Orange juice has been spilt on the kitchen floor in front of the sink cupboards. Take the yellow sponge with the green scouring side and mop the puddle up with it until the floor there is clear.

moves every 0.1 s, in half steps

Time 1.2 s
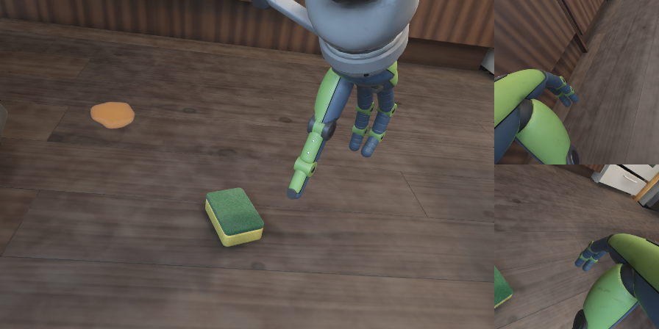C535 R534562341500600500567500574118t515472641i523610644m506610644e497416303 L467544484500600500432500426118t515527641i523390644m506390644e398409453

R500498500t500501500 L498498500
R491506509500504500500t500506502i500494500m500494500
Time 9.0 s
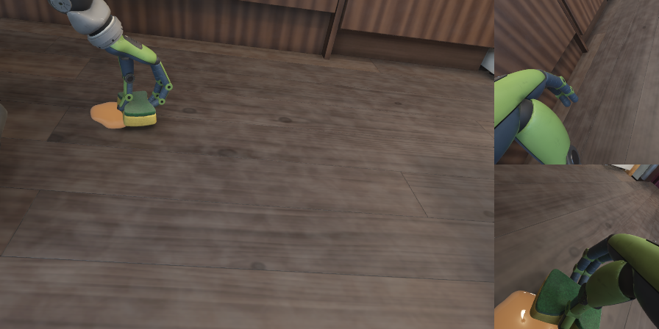C535 R457605442500600500591500541046t514510646i523570644m507571644e463467393 L467544484499600500432500426118t515527641i523390644m506390644e398409453

R487528493t501504500
R475530489i500498500
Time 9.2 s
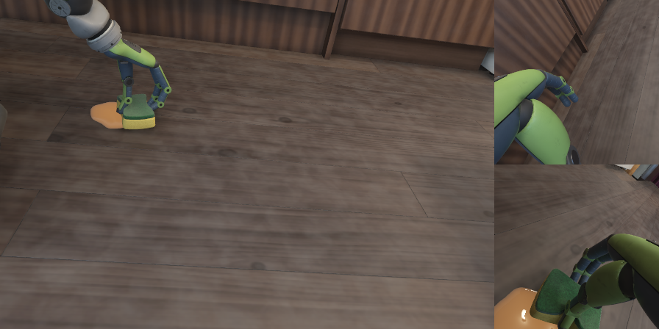C535 R456607441500600500591500541045t515510646i523570644m507571644e463468392 L467544484499600500432500426118t515527641i523390644m506390644e398409453

R462522484t500503500
R445510478
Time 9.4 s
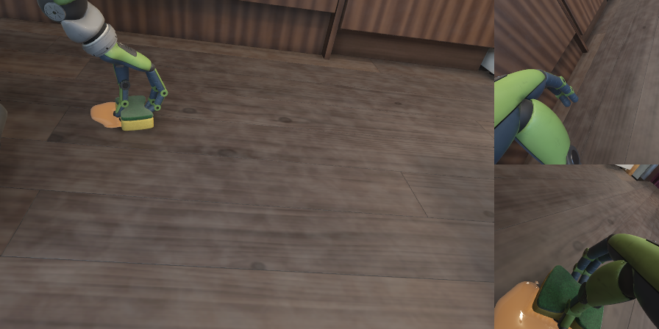C535 R455608441501600500591499540045t515511646i523572644m507571644e461470393 L467544484499600500432500426118t515527641i523390644m506390644e398409453

R426506471
R415506466t500501500
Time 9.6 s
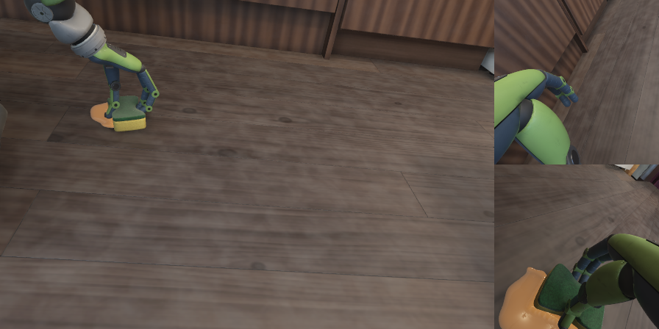C535 R449608439501600500591499540046t515512646i523572645m507572645e460471393 L467544484499600500432500426118t515527641i523390644m506390644e398409453

R411506466
R417506480e473522507
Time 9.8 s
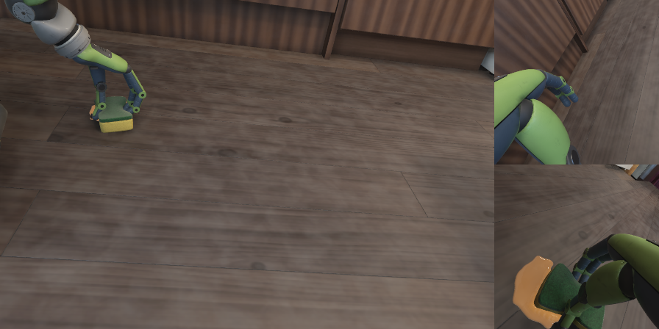C535 R444609437501600500591499540046t515511646i523572645m507572645e458472394 L467544484499600500432500426118t515527641i523390644m506390644e398409453

R425506499m499496499
R437504526
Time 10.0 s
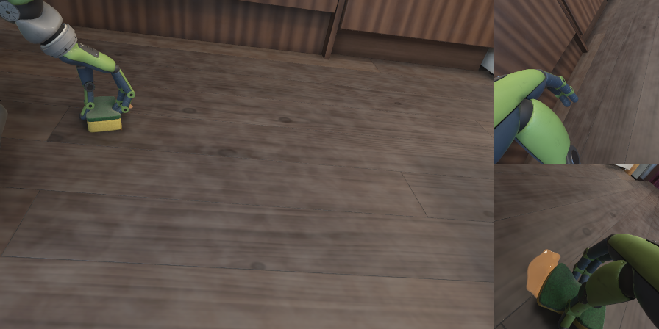C535 R438609436501600500592499540046t515511646i523573645m506573645e456473395 L467544484499600500432500426118t515527641i523390644m506390644e398409453

R449502548
R467502560
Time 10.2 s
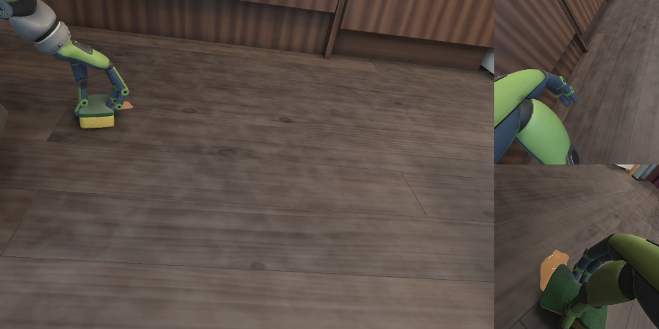C535 R434609440501600500592499540047t514510646i523572644m506572644e453475396 L467544484499600500432500426118t515527641i523390644m506390644e398409453

R490502564
R519502556
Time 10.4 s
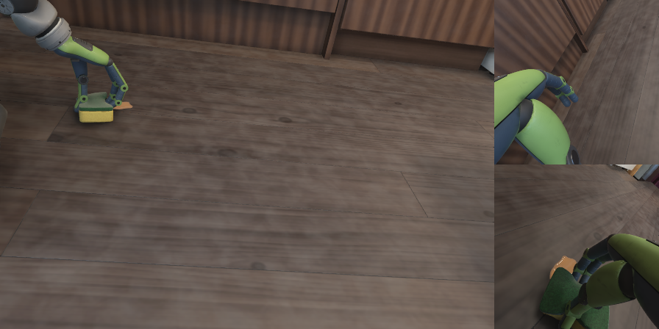C535 R434609445501600500592499540047t514509646i523571644m506572644e450475398 L467544484499600500432500426118t515527641i523390644m506390644e398409453

R544502549
R568500542t502505500i500496499
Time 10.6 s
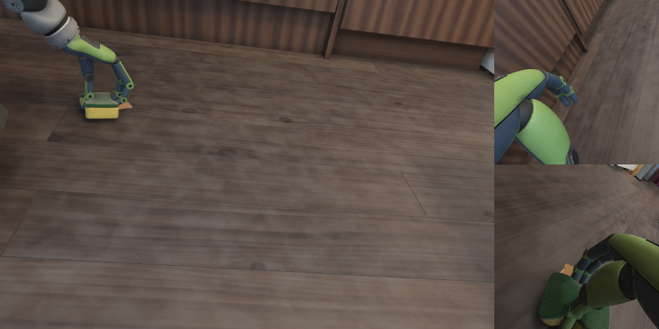C535 R437609448500600499591500541047t513508646i523570644m506571644e450475398 L467544484499600500432500426118t515527641i523390644m506390644e398409453

R579498541t502507501i500496499m500496499
R581498537t502508501e519500488
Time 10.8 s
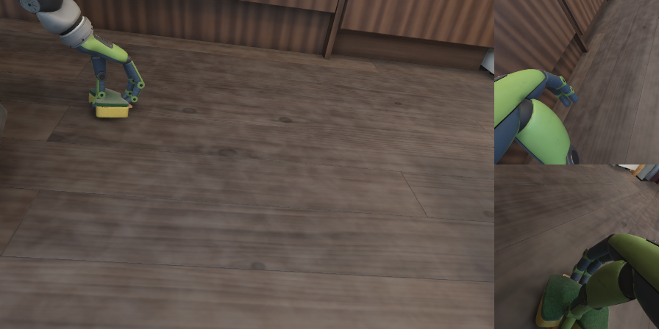C535 R442609451500600499591500541046t514508646i523568644m506570644e451474398 L467544484499600500432500426118t515527641i523390644m506390644e398409453

R574494531
R559480519t501507501
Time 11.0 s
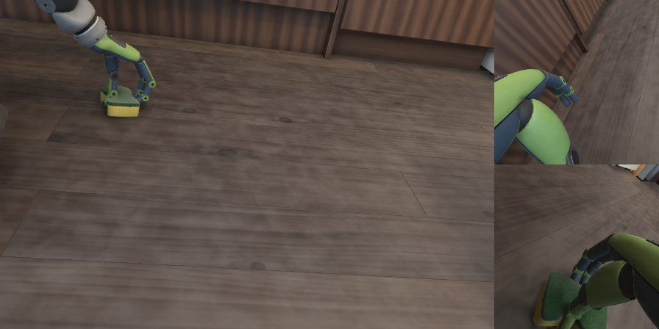C535 R447609453500600499591501541045t514508646i523568644m506569644e452474397 L467544484499600500432500426118t515527641i523390644m506390644e398409453

R545462507t501506501
R542442481i500499500m500499500
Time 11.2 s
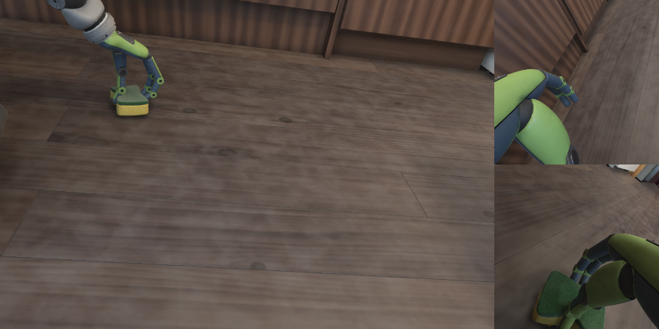C535 R451606454500600500591500541046t514509646i523569644m506570644e455472397 L467544484499600500432500426118t515527641i523390644m506390644e398409453

R545432454t501505501
R557440421
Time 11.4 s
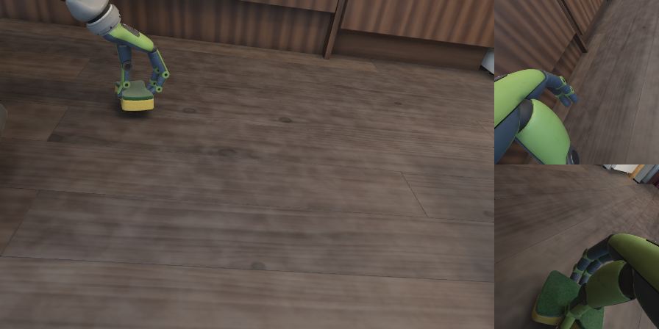C535 R454602452500600500591500541046t515509646i523570644m506571644e459467396 L467544484499600500432500427118t515527641i523390644m506390644e398409453

R566456395e588444445
R572472379t500504500e586458431
